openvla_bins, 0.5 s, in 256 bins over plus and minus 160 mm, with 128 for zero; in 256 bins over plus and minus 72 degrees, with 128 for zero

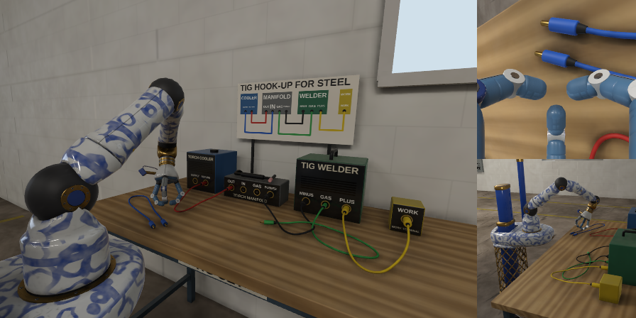R -259 165 852, 10 92 -38, -12 39 91, 21, tips 0 -19 133, 16 9 132, -16 9 132. Base. Camera 1216, 2 -99 -15

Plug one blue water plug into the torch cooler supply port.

123 144 119 123 123 130 39 128 128 128 128 128 128 128 128 128 128 128 128
